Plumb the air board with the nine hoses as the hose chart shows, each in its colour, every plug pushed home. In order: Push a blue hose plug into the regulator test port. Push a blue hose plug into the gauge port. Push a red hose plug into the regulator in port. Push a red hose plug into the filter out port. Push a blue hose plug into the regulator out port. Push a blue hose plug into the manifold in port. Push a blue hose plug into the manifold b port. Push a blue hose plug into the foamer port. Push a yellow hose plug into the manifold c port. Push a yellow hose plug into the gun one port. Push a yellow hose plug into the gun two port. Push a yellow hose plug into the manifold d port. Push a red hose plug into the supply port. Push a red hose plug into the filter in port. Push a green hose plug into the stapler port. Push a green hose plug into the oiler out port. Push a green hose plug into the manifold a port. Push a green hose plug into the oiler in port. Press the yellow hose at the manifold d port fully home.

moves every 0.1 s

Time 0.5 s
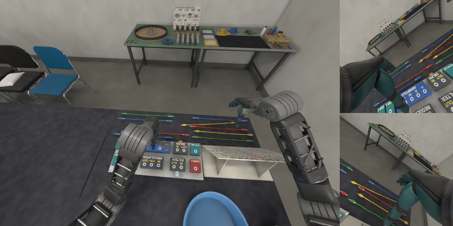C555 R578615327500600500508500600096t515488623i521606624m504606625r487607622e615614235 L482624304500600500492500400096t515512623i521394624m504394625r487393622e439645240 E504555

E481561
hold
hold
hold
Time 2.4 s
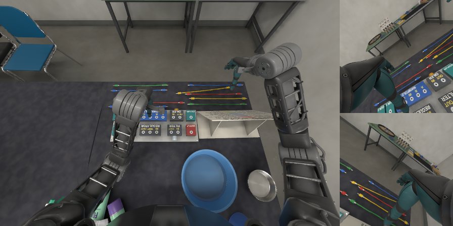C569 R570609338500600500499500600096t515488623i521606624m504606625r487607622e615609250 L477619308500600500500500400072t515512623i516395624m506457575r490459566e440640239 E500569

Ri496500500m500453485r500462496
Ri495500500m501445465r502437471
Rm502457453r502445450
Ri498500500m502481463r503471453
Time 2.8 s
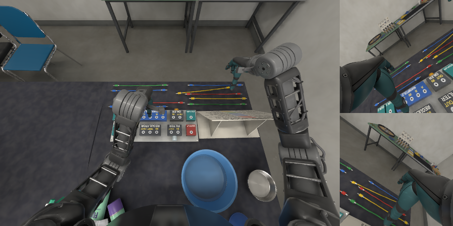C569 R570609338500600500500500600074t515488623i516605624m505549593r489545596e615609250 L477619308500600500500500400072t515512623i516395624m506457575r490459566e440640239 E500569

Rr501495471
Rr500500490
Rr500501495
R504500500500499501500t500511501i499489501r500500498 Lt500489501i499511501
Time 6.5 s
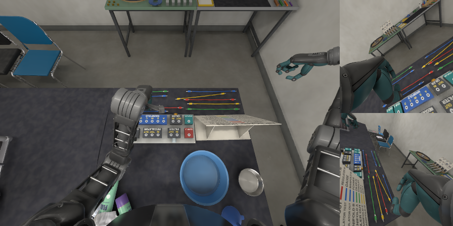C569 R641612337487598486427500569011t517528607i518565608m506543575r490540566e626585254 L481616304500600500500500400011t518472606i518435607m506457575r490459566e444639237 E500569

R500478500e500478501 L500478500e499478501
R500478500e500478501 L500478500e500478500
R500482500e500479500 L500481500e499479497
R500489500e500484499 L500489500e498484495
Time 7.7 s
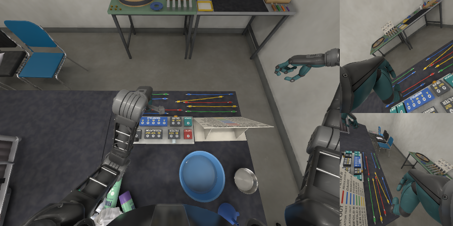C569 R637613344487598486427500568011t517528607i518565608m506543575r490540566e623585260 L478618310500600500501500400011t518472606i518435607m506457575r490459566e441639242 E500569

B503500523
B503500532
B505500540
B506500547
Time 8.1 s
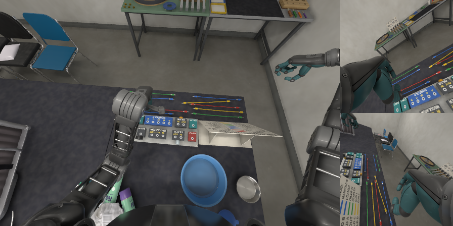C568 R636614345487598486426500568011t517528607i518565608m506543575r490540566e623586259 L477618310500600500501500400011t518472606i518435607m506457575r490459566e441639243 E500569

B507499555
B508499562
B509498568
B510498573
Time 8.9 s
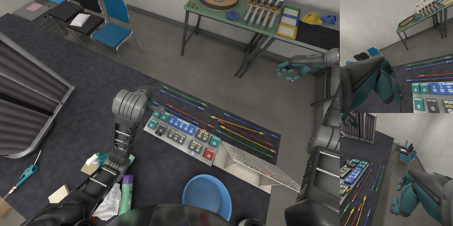C569 R632613346488598486425500567011t517528607i518565608m506543575r490540566e622585258 L474618309500600500503500400011t518472606i518435607m506457575r490459566e440639241 E500569

B511494588
B511493588
B510492588
B510492586
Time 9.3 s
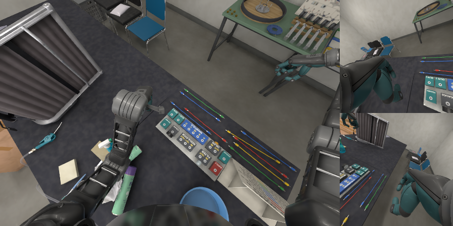C569 R632615348488598486425500566011t517528607i518565608m506543575r490540566e622586260 L474619309500600500504500400011t518472606i518435607m506457575r490459566e440641240 E500569

B509493583
B508492579
B506492575
B506492570
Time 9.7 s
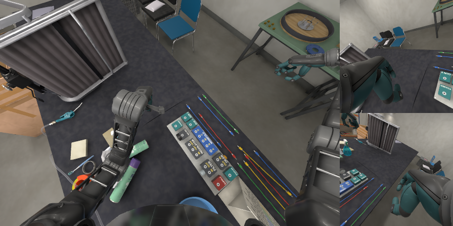C569 R633614346488598486426500567011t517528607i518565608m506543575r490540566e620586259 L474618310500600500502500400011t518472606i518435607m506457575r490459566e438640243 E500569

B505493565
B504494558
B503495550
B502495542
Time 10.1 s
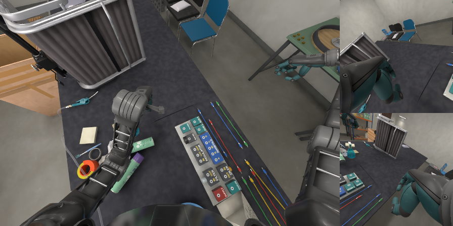C569 R635614342487598486427500568011t517528607i518565608m506543575r490540566e622585257 L476618308500600500501500400011t518472606i518435607m506457575r490459566e439639241 E500569

B502496535
B502497526
B501498517
B500499508
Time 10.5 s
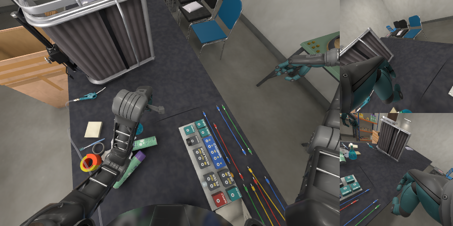C569 R635616344487598486427500568011t517528607i518565608m506543575r490540566e621588260 L476621311500600500501500400011t518472606i518435607m506457575r490459566e439642243 E500569

hold
hold
R496505499500502500500
R493512498499505501500
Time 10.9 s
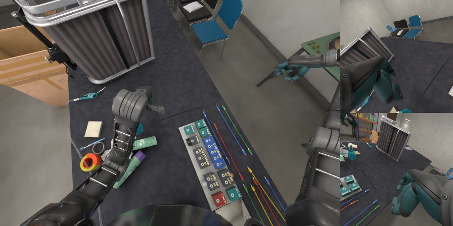C569 R634617344487598486428500570011t517528607i518565608m506543575r490540566e621589260 L476621311500600500500500400011t518472606i518435607m506457575r490459566e439642243 E500569

R488520496498511502500
R483524496498517503500
R478531493498522503500
R473537491498525504500
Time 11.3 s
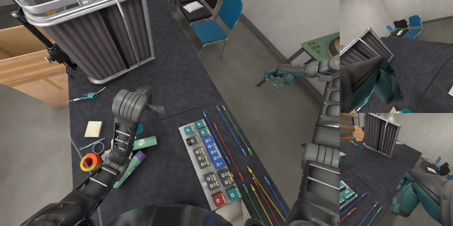C569 R627628342480597488448501586011t517528607i518565608m506543575r490540566e624601249 L476621311500600500500500400011t518472606i518435607m506457575r490459566e439642243 E500569

R470540491498527505500
R469541493499528505500
R470542493499527505500
R471543491500527505500
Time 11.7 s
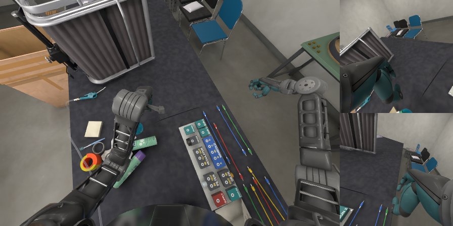C569 R614645339471595495484500599011t517528607i518565608m506543575r490540566e624614232 L476621311500600500500500400011t518472606i518435607m506457575r490459566e439642243 E500569

R470544491500527505500
R468545492500527505500
R469545492501527505500
R471544491501527505500
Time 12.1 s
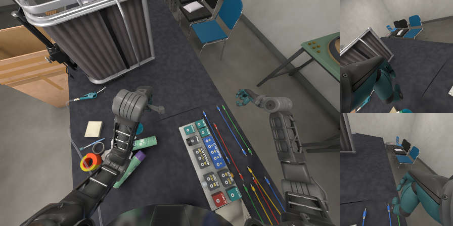C569 R601663336465593508522500598011t517528607i518565608m506543575r490540566e618625219 L476621311500600500500500400011t518472606i518435607m506457575r490459566e439642243 E500569

R471545491501527505500e461536478
R470546493502527504500
R469547494502527503500
R470546494502527503500
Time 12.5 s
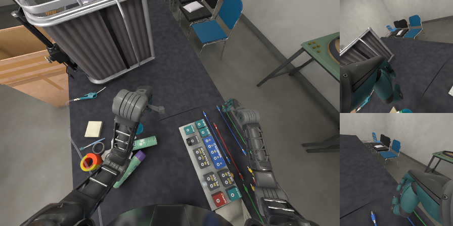C569 R590681333465591524557500582011t517528607i518565608m506543575r490540566e600640211 L476621311500600500500500400011t518472606i518435607m506457575r490459566e439642243 E500569

R471547495502527503500
R472549495502527502500e435521494
R472549495503527502500e449512499
R474546496503526501500e464506504
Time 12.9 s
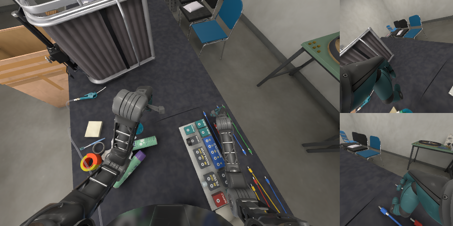C568 R579700331474588539583500556011t517528607i518565608m506543575r490540566e577648208 L477620311500600500500500400011t518472606i518435607m506457575r490459566e440641242 E500569

R479539497503523501500e476503508
R485531498503519501500e486502511
R492523498502513501500e494501509
R498516499501507500500e499500507
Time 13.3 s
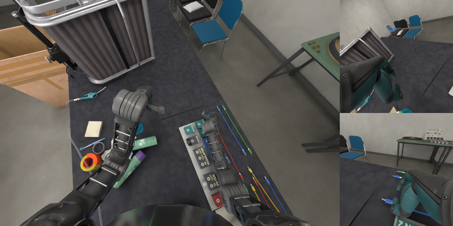C569 R575709331483586547594500534011t517528607i518565608m506543575r490540566e570646211 L478617311500600500499500400011t518472606i518435607m506457575r490459566e440638243 E500569

R500509500e501500504
hold
hold
hold
R500503502e502499504
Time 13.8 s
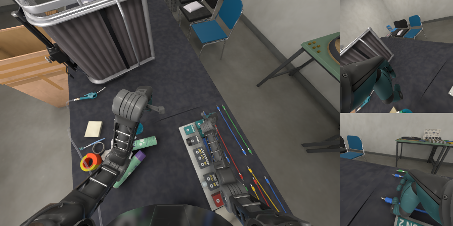C568 R576711333483586547594500534011t517528607i518565608m506543575r490540566e573646214 L479618312500600500501500400011t518472606i518435607m506457575r490459566e442639243 E500569

R499507505500501500500e505499509
R498512507e507498514
R497515507499502500500e508498516
R497517506499502500500e508497518
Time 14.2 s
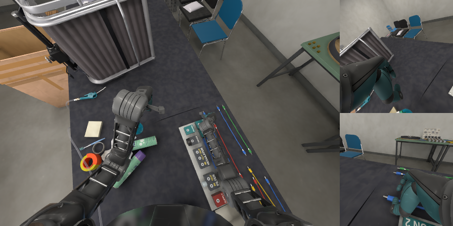C569 R573719334484587547595500532011t517528607i518565608m506543575r490540566e571648217 L476621311500600500500500400011t518472606i518435607m506457575r490459566e439642243 E500569

R497518506e507497518
R498515506500501501500e505497515
R499512505e504497513
R500509502500500500500e504497509
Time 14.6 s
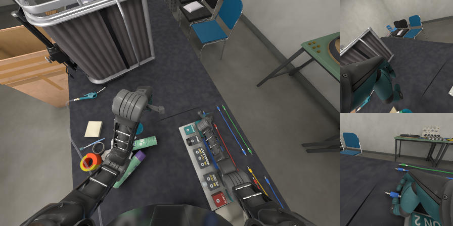C568 R575722338484587547595500531011t517528607i518565608m506543575r490540566e577645225 L479618312500600500501500400011t518472606i518435607m506457575r490459566e442639244 E500569

R500507501e504498507
R500504500e503499504
R500502500
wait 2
R500501501t500505500i500495500
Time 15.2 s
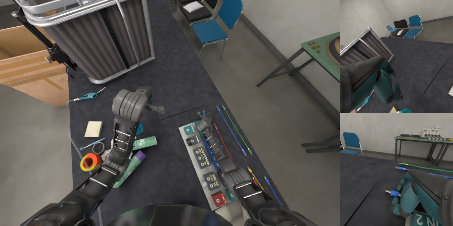C569 R572726336485587547595500531011t517528607i518565608m506543575r490540566e575647225 L476621311500600500500500400011t518472606i518435607m506457575r490459566e439642243 E500569

hold
R499501502i500495500
R499501501t500501500i501495500
Rt500497500i501495500
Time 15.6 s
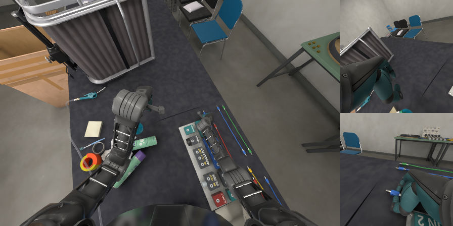C569 R572726337485587547595500531004t517533606i518560608m506543574r490540566e575647226 L476621311500600500500500400011t518472606i518435607m506457575r490459566e439642243 E500569

Rt500500499i500497498
Rt501509495i502490494m500500497r500500498
R499500500t502517492i503485491r500500497
R500497500t501514494i502488493m500500497r500500497
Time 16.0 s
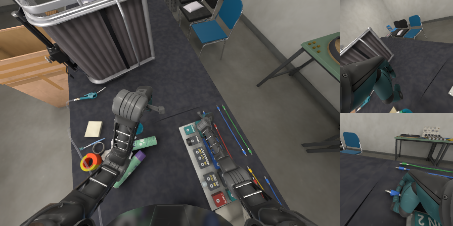C569 R572727337485587547595500531002t518533605i519557607m506543572r490540565e575647226 L476621311500600500500500400011t518472606i518435607m506457575r490459566e439642243 E500569

R500492501t500509496i501492496m500500497r500500497
R500486500t501508496i500492496m500500497r500500497
R500482500m500500497r500500497
R501481500m500500497r500500497
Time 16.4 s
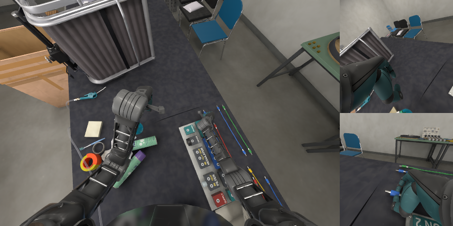C569 R572722337485587547595500531001t518534606i519557608m506543569r490540561e576647224 L476621311500600500500500400011t518472606i518435607m506457575r490459566e439642243 E500569

R501483501
R500490501m500500497r500501497
R499496501
Rm500500497
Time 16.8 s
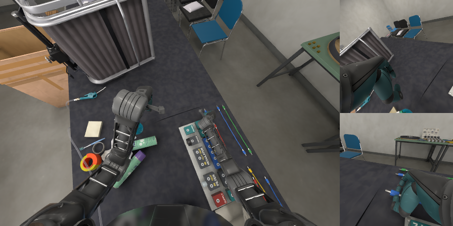C569 R572717337485587547595500531001t518534606i519557608m506543565r490541558e577647223 L476621311500600500500500400011t518472606i518435607m506457575r490459566e439642243 E500569

Rm500501498r500501499
R500500500
hold
Rm500501499r499501499
hold
R499497499500499500500
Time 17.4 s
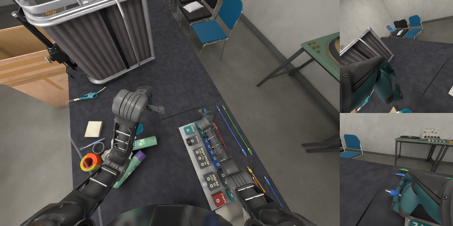C569 R572717337485587547595500531002t518534606i519557608m506545563r489543556e577647223 L476621311500600500500500400011t518472606i518435607m506457575r490459566e439642243 E500569

R497491498500498500500
R494487495499494499500
R490485491496489498500
R486485486490484496500e521496492
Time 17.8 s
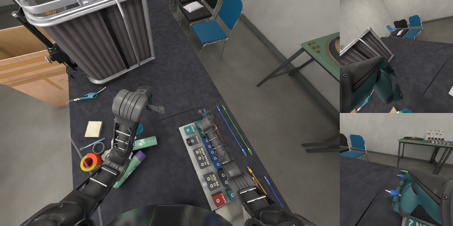C569 R569713335482588544592500539002t518534606i519557608m506545563r489543556e580647219 L476621311500600500500500400011t518472606i518435607m506457575r490459566e439642243 E500569

R484484482484482492500
R485485480480482489500t500510495i501490494
R485487481478483486500t501512494i502488493
R486489481478484484500t501513493i503486492
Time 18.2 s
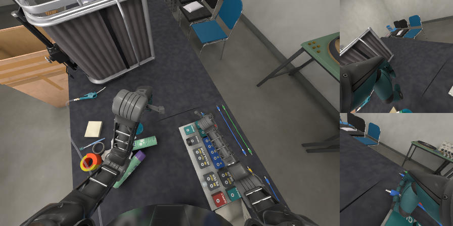C569 R564707327486597521582500558002t518534606i518557608m506545563r489543556e586645220 L476621311500600500500500400011t518472606i518435607m506457575r490459566e439642243 E500569

R488490481479485482500t502515492i503485491
R489491478480485481500t502517491i504484490
R490492477481485480500t502518490i503483489
R490494476482485480500e499497513
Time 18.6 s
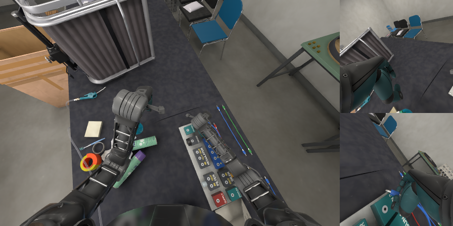C569 R560704317510599492567499574002t518534606i518557607m506545563r489543556e586644225 L476621311500600500500500400011t518472606i518435607m506457575r490459566e439642243 E500569

R491496474483484479500
R491496471486483479500
R489496466488482479500t502516491i502485490
R488495460490480481500i502484490
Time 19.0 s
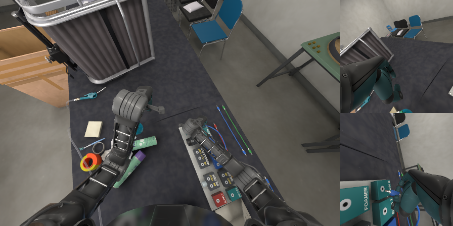C569 R557701304546586477545499589001t517534606i520557608m506545563r489543556e586643227 L476621311500600500500500400011t518472606i518435607m506457575r490459566e439642243 E500569

R489493456492478483500t502515492i502485491
R492493452495477484500t502514493i502486492
R495495449497476486500t502515492i502485491e527493481
R498498446498476486500t503516491i503484490e529490480
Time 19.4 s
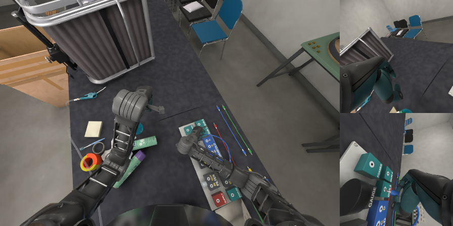C569 R554698285570571491514500599002t517534606i519557608m506545563r489543556e594642220 L476621311500600500500500400011t518472606i518435607m506457575r490459566e439642243 E500569

R500500446499476486500t503517490i504483489e526490480
R500502446500477486500e522490480
R501503447501477487500e521489481
R503506453502479491500t502515491i503485490e520488484
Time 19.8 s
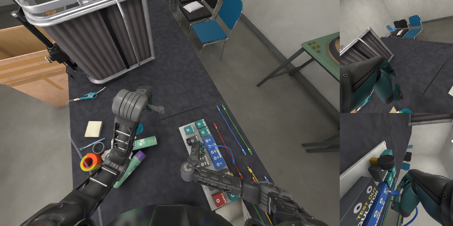C568 R558695266581556517479500598001t518534606i518557608m506545563r489543556e607635213 L479618312500600500501500400011t518472606i518435607m506457575r490459566e442639244 E500569

R504510462501481496500t502513493i503487492
R502513474500486499500t501511495i502488494
R500514484500492500500t501507497i502492496r500501499
R499512493500496500500
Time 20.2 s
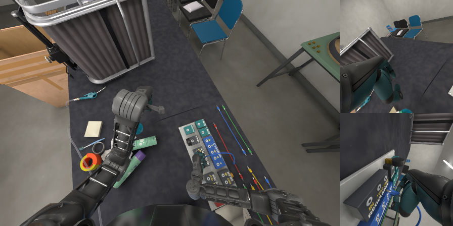C568 R559699254578553534460500591002t518534606i519557608m506545563r489543556e613631209 L479618312500600500501500400011t518472606i518435607m506457575r490459566e442639244 E500569

R499507497i502491495
hold
R500500500
hold
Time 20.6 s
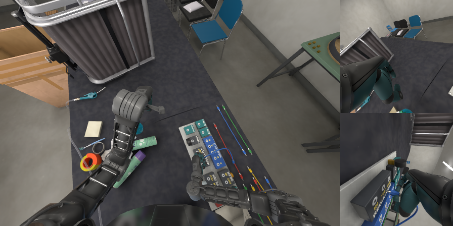C568 R559701253577553535458500591002t518534606i520557608m506545563r489544555e612632209 L479618312500600500501500400011t518472606i518435607m506457575r490459566e442639244 E500569

hold
hold
hold
R498503503
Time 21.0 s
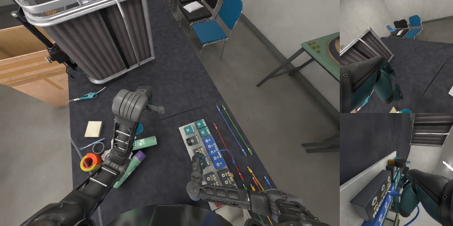C568 R559701253577553535458500591002t518534606i520557608m506545563r489544555e612631209 L479618312500600500501500400011t518472606i518435607m506457575r490459566e442639244 E500569

R497506505
R497507505
R499505502
R500504500
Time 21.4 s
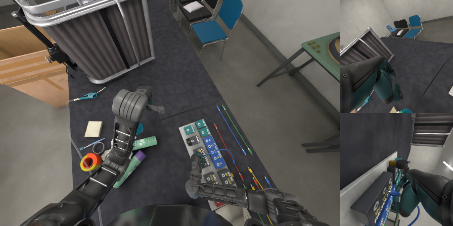C568 R558703255577553535458500591002t518534606i520557608m506545563r489544555e611633209 L479618312500600500501500400011t518472606i518435607m506457575r490459566e442639243 E500569

R499503500
R496502498
R493502496
R494502496t502509496i501490494r500499501
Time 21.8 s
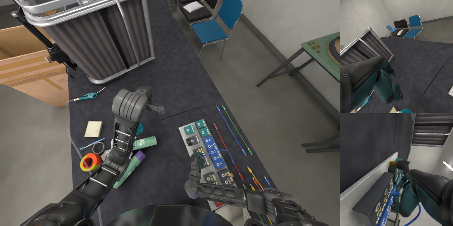C568 R557704254577553535458500591002t517534606i519557608m506545563r489544555e609634209 L479618312500600500501500400011t518472606i518435607m506457575r490459566e442639243 E500569

Rt502511495i501488493
R499502499t503513493i502487491
Rt503515492i503486490
Rt503516491i503484490
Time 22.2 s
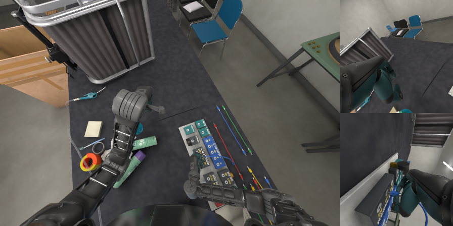C568 R556705254577553535458500591002t517534606i518557608m506545563r489543556e609634209 L479618312500600500501500400011t518472606i518435607m506457575r490459566e442639243 E500569

Rt504518490i504483489
hold
hold
hold
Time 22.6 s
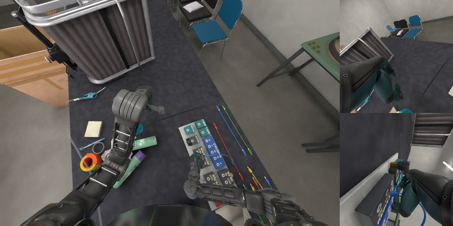C568 R556705254577553535458500591002t517534606i518557608m506545563r489543556e609634209 L479618312500600500501500400011t518472606i518435607m506457575r490459566e442639243 E500569

hold
hold
hold
R499502498
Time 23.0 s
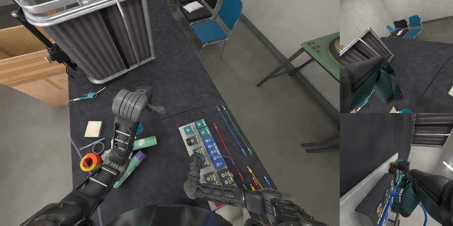C568 R556705254577553535458500591002t517534606i518557608m506545563r489543556e609634209 L479618312500600500501500400011t518472606i518435607m506457575r490459566e442639243 E500569

R500504497
R500508496
R500511496
R499511496
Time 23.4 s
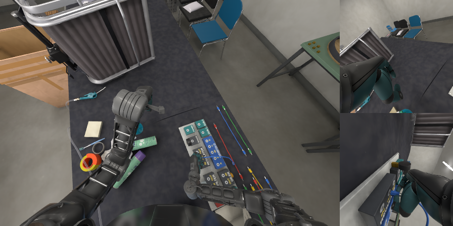C569 R553709252577553535459500591002t517534606i518557608m506545563r489543556e605637207 L476621311500600500500500400011t518472606i518435607m506457575r490459566e439642243 E500569

R499510496
R499508497
hold
R498506497
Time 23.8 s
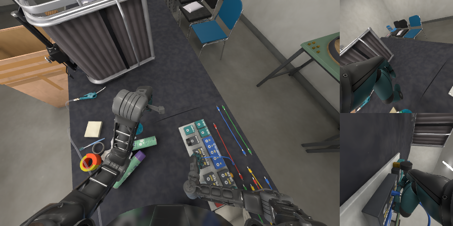C569 R553711252577553535459499591002t516534606i518557608m506545563r489543556e604637207 L476621311500600500500500400011t518472606i518435607m506457575r490459566e439642243 E500569

R498506496
R499506496
R500506496
R500506497
R500506498
R500506499
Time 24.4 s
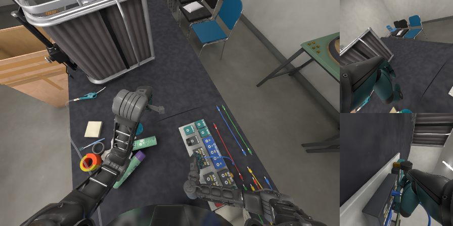C569 R553711252577553535459499591002t516534606i518557608m506545563r489543556e604637207 L476621311500600500500500400011t518472606i518435607m506457575r490459566e439642243 E500569

R499505499
R499502499
R499499500
hold
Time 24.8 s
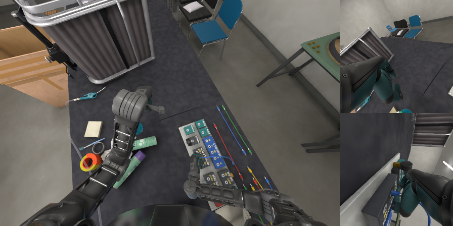C568 R556708253577553535458500591002t517534606i518557608m506545563r489543556e608635208 L479618312500600500501500400011t518472606i518435607m506457575r490459566e442639243 E500569

hold
Rt503518490
hold
Rt502514493i503487492
Rt501505498i501495498
Rt500499500i500501500
Rt501497500i500503500
R500500500t500495500i499505500
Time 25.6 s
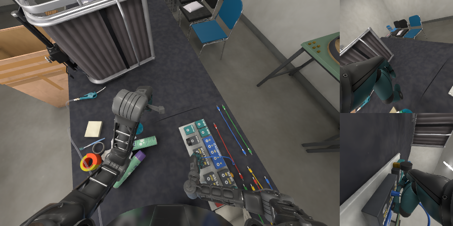C568 R556708253577553535458500591005t517532606i518560608m506545563r489543556e608635208 L479618312500600500501500400011t518472606i518435607m506457575r490459566e442639244 E500569

Rt501492501i499508499m500499505r500498504
Rt500494500m500499506r501497506
Rt501499500i500503500m500500506r501498508
Rm500500506
